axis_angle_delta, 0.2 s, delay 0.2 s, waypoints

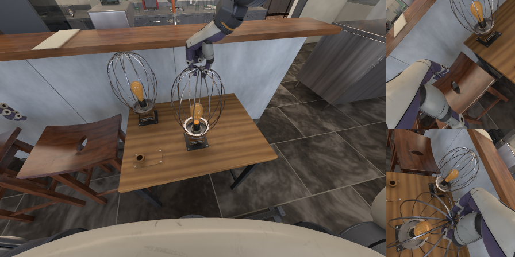R 528 -29 394, 0 -1 -100, 49 87 -1, 8, tips 14 29 124, 17 59 124, 6 45 63, -10 42 56, -22 42 51. L 338 495 336, 0 0 -100, -100 0 0, 96, tips 15 12 123, 21 -106 124, 4 -106 125, -13 -107 122, -28 -104 102. Base. Head -1 51. Camera 127 -2 604, 63 -1 -78, -2 -100 0

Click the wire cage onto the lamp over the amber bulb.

right position: -0.2 -0.2 -0.6; rotation: 0.70 -0.71 0.07 0.6; gripper: 0.0; thumb: 0.3 1.9 -0.6; index: 0.3 -1.8 -0.6; middle: 0.0 0.0 0.1; ring: 0.0 0.0 0.0; little: 0.0 0.0 0.1
left position: 0.0 0.0 0.0
base: 0.0 0.0 0.0
head: 0.2 -0.1
